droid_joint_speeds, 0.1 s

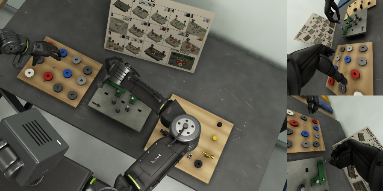R joints 88 24 -102 98 61 -46 42, 528 39 149, 1 1 -100, 71 71 2, 7, tips 13 29 104, 20 49 105, 5 48 106, -8 36 47, -18 35 43. L joints 72 81 -87 118 87 -42 -11, 450 282 144, 0 0 -100, -71 71 0, 81, tips 13 10 103, 18 -89 104, 3 -90 105, -11 -90 102, -24 -88 86. Torso joints 810. Base. Camera 34 -251 1396, 35 10 -93, 46 -89 8

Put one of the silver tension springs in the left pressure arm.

[-0.05, -0.03, -0.03, -0.04, -0.07, 0.04, 0.03, 1.00, -0.005, -0.009, 0.004, 0.000, 0.000, 0.000, 0.000, 0.000, 0.000, 0.004, 0.007, -0.011, 0.000, 0.000, 0.000, 0.00, 0.00, 0.00, 0.00, 0.00, 0.00, 0.00, 0.00, 0.000, 0.000, 0.000, 0.000, 0.000, 0.000, 0.000, 0.000, 0.000, 0.000, 0.000, 0.000, 0.000, 0.000, 0.000, 0.001, 0.000, 0.000, 0.00]
